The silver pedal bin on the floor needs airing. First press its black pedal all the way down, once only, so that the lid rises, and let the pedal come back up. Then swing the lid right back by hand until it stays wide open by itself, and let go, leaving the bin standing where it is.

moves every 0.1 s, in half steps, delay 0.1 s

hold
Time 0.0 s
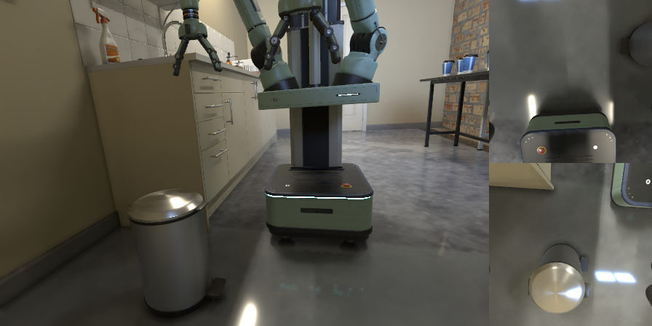C514 R456468528500600500597500475153t500408677i515590678m485590678e497356595 L543477444500600500403500524152t500592677i515409678m485409678e594377510

Rt500509504i500495502m500495502
Rt500539512i500476509m500476509
Rt500580510i500449513m500449513
Rt500609491i500435509m500435509
Rt500605469i500441503m500441503
hold
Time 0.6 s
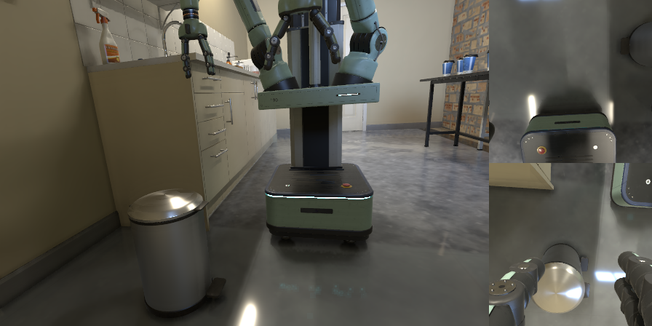C514 R456468528500600500597500475046t500480689i515549691m485549691e497356595 L543477444500600500403500524152t500592677i515409678m485409678e594377510

Rt500526485i500493500m500493500
Rt500513492i500486497m500486497
Rt500509494i500474487m500474487
Rt500491501i500479467m500479467
Rt500483501i500483448m500483448
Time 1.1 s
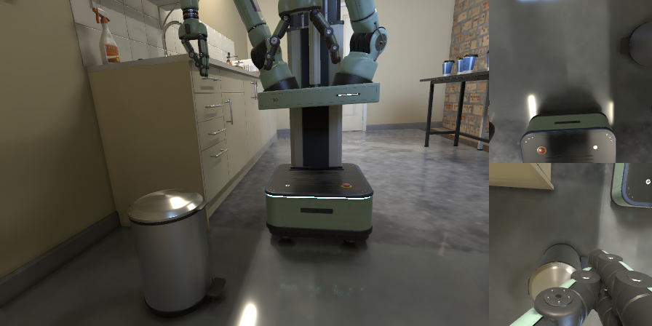C514 R456468528500600500597500475000t500522676i515526690m485526690e497356595 L543477444500600500403500524152t500592677i515409678m485409678e594377510

Rt500478502i500487450m500487450
Rt500473510i500492465m500492465
Rt500476513i500491473m500491473
Ri500492478m500492478
Rt500475518
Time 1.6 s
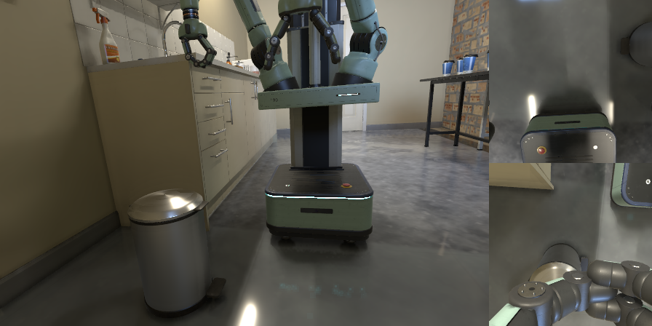C514 R456468528500600500597500475000t500529657i515523654m485523654e497356595 L543477444500600500403500524152t500592677i515409678m485409678e594377510

R500504500t500475519 L500504500
R500512500i500491483m500491483e500512500 L500512500e500512500
R500524500e502526501 L500524500e500526500
R500536500i500492484m500492484e502538501 L500536500e502538501
R500546500t500474521e498542499 L500546500e500542500
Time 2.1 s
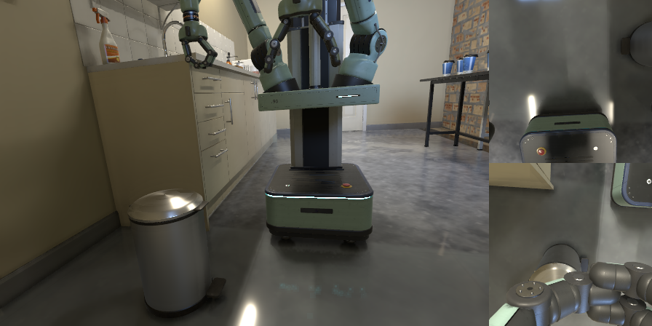C514 R456471528500600500597500475000t500530653i515524650m485524650e497359595 L543480444500600500403500524152t500592677i515409678m485409678e594380510

R500552500e495544496 L500554500e498546499
R500550500e497544497 L500552500e498544499
R502546501e500542500 L502544501e500542500
R502540501t500474521e502542501 L502538501e502540501
R500538500t500474522e502542501 L500538500e502542501
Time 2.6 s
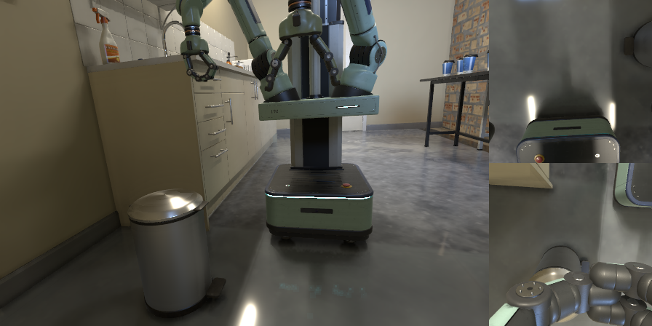C514 R456483528500600500597500475000t500530653i515524650m485524650e496370595 L543493444500600500403500524152t500592677i515409678m485409678e594391510

R500540500t500474521e500542500 L500542500e500544500
R500544500t500474522e500542500 L500544500e500542500
R500544500t500474521e500542500 L500544500e500542500
R500542500t500474522e500542500 L500542500e500542500
R500540500t500474521e502542501 L500540500e500542500
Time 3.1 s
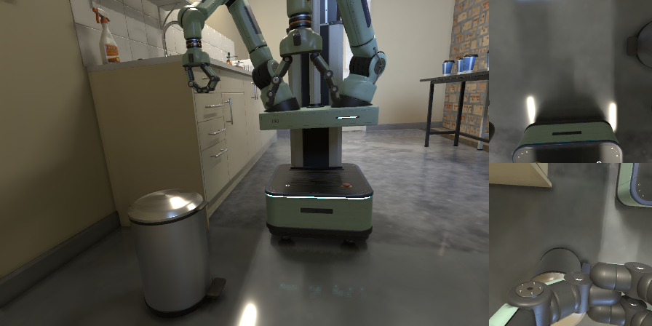C514 R456494529500600500597500475000t500530653i515524650m485524650e496381595 L543504444500600500403500524152t500592677i515409678m485409678e594402510

R501540498t500474522e502542501 L501540498e500542500
R500540500t500474521e502542501 L500540500e502542501
R500540500t500474522e500542500 L500540500e500542500
R500540500t500474521e502542501 L500540500e500542500
R500534500t500474522e502542504 L500534500e502540501
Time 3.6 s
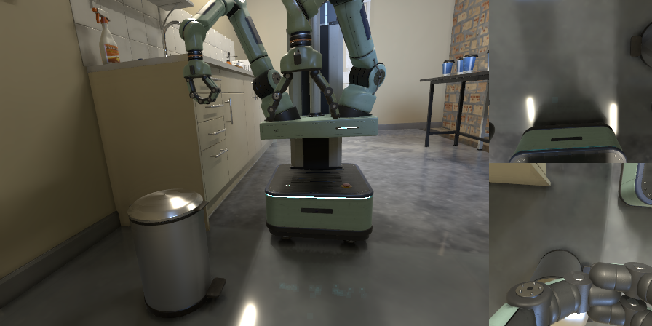C514 R456505528500600500597500475000t500530653i515524650m485524650e496392595 L543515444500600500403500524152t500592677i515409678m485409678e594414510

R500522500t500474521e503534505 L500522500e503530503
Rt500474522 L500508500
Rt500474521
Rt500474522
Rt500474521
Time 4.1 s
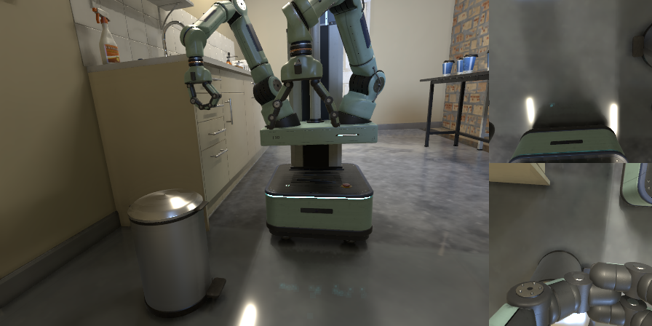C514 R456510528500600500597500475000t500530653i515524650m485524650e497399595 L543520444500600500403500524152t500592677i515409678m485409678e594420510

Rt500474522
Rt500474521
Rt500490504
hold
Rt500490504
Rt500490505
Rt500488508
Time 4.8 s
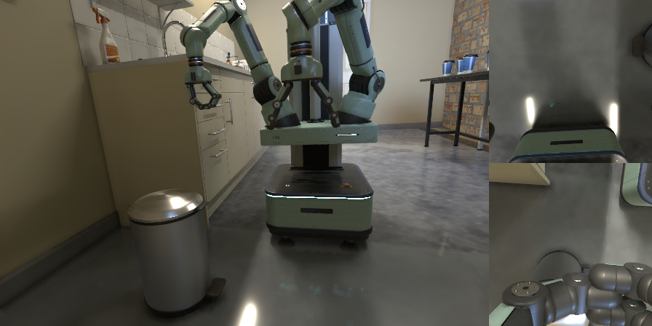C514 R456510528500600500597500475000t500529648i515523647m485523647e497399595 L543520444500600500403500524152t500592677i515409678m485409678e594420510

Rt500487510
Rt500486512
Rt500485513
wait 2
Rt500483515i500497494m500497494
Rt500464528i500507513m500507513
Rt500422538i500535532m500535532
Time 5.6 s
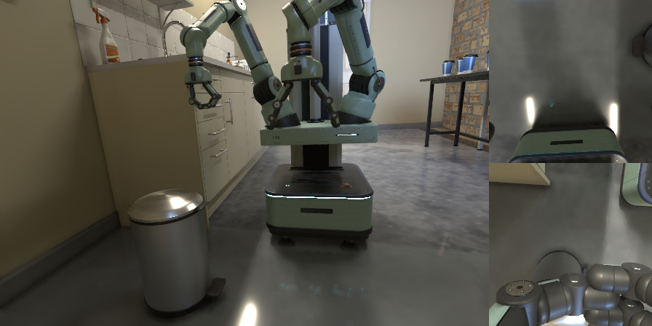C514 R456510528500600500597500475000t500526648i515521646m485521646e497399595 L543520444500600500403500524152t500592677i515409678m485409678e594420510

Rt500401533i500557532m500557532
Rt500400522i500572521m500572521
Rt500428502
Rt500465491
Ri500508498m500508498
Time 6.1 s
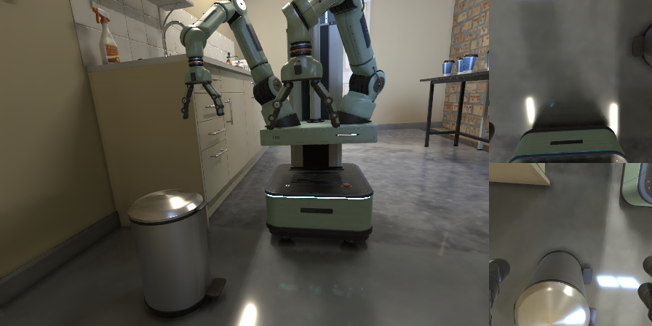C514 R456510528500600500597500475141t500422682i515586679m485586679e497399595 L543520444500600500403500524152t500592677i515409678m485409678e594420510

hold
R504504493t500500498i500496500m500496500 L507500501
R509510479499500504500t500504499 L517498501
R516516462499500507500i500495500m500495500 L531498500
R523522447500500510500t500504500i500496500m500496500 L543498499
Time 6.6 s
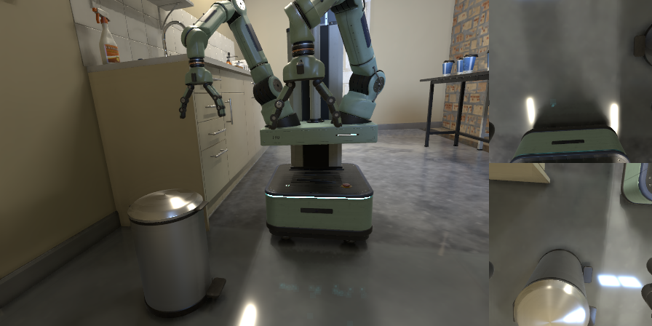C514 R458512525498600500597502475150t500413677i515585678m485585678e496399594 L545520444500600500403500525152t500592677i515409678m485409678e595419510

R531528435500500513500t500504500i500496500m500496500 L552496499
R537532427498500514500t500504500i500496500m500496500 L560496500
R537532424498502514500t500503500i500496500m500496500 L564494501
R533534426498502514500t500503500i500496500m500496500 L565496500
R532536430497500516500t500503500i500496500m500496500 L565498500
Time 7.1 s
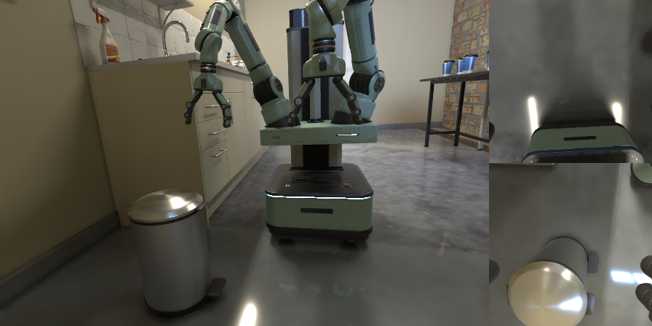C514 R466519507487599500596513474138t500418677i515579678m485579678e490402582 L560519444499600499403500524152t500592677i515409678m485409678e604413511

R533540429497500516500t500503500i500496500m500496500 L565500500
R530544429498500514500t500503500i500496500m500496500 L565498500
R528546429498500514500t500503500i500496500m500496500 L567498498
R525548432497500516500t500503500i500496500m500496500 L568498499
R522552435497500516500t500503500i500496500m500496500 L568498499
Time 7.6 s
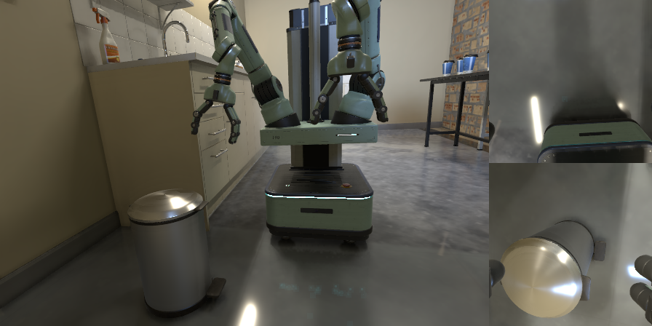C514 R473531489473596500593526474127t500423677i515573678m485573678e485408561 L578519444499600499403500525152t500592677i515409678m485409678e615408513

R520558439497500516500t500503500i500496500m500496500 L565496500
R519560443497502516500t500504500i500496500m500496500 L564494498
R518564447499502517500i500496500m500496500e516550409 L564494498
R517566449500502518500t500504500i500496500m500496500 L564496498
R515570450499502520500t500503500i500496500m500496500 L564496498
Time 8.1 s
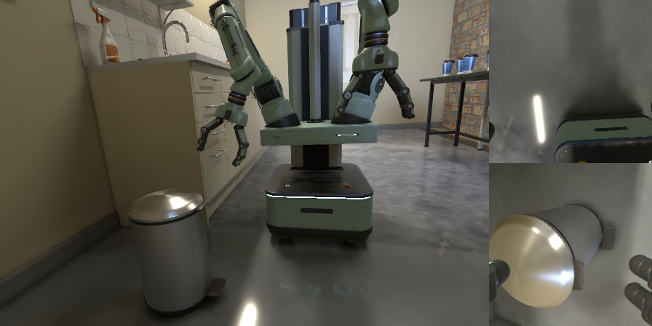C514 R478546473460592500588539472117t500428677i515567678m485567678e488419537 L595517443499600499403499524152t500592677i515409678m485409678e626405514

R512572451497502519500t500504500i500496500m500496500 L567496498
R511574455499500517500t500504500i500496500m500496500 L564496498
R509570461499500517500t500504500i500496500m500496500 L555496499
R506560468498502514500t500504500i500496500m500496500 L548498501
R505546475498502512500t500504500i500495500m500495500 L537498502
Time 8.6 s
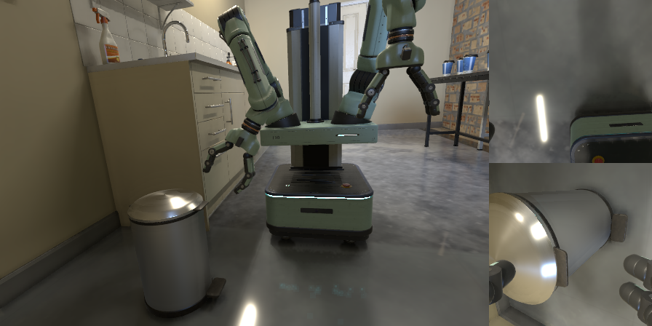C514 R481565462446584500580552471105t500434677i515561678m485561678e497435514 L611517443499600499403499525152t500592677i515409678m485409678e635403516

R502530486499500507500t500504500i500495500m500495500 L524498502
R502514494t500504500i500495500m500495500 L512500502
Rt500504500i500495500m500495500
Rt500504500i500495500m500495500
Rt500504500i500495500m500495500
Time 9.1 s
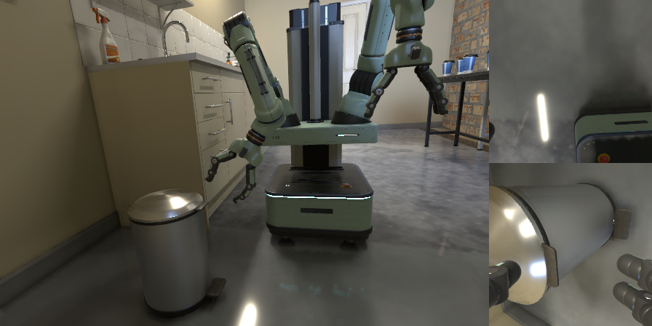C514 R482570459442582500578555470093t500440677i515555678m485555678e501442507 L615516443500600500403500524152t500592677i515409678m485409678e638403517

Rt500504500i500495500m500495500
Ri500495500m500495500
Rt500504500i500495500m500495500
Rt500504500i500495500m500495500
Rt500504500i500495500m500495500
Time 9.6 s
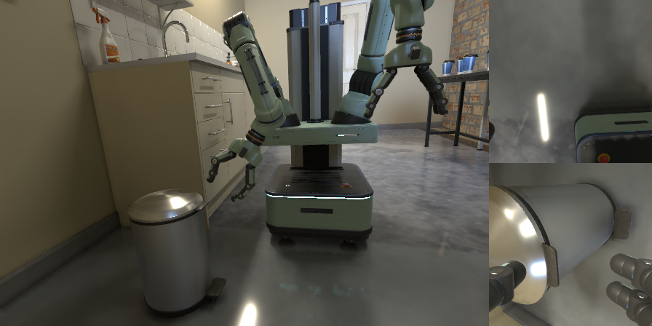C514 R482570459442582500578555470081t500445677i515548678m485548678e501442507 L615516443500600500403500524152t500592677i515409678m485409678e638403517

Rt500504500i500495500m500495500
Rt500505500i500495500m500495500
Rt500505500i500495500m500495500
Rt500505500i500495500m500495500
Rt500505500i500495500m500495500
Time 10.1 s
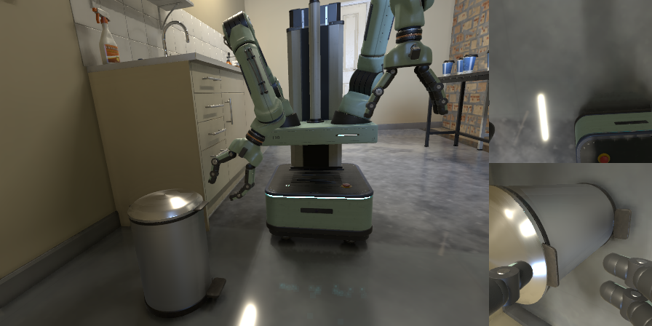C514 R482570459442582500578555470067t500452677i515541678m485541678e501442507 L615516443500600500403500524152t500592677i515409678m485409678e638403517

Rt500505500i500495500m500495500
Rt500505500i500495500m500495500
Rt500505500i500495500m500495500
Rt500505500i500494500m500494500
Rt500506500i500494500m500494500
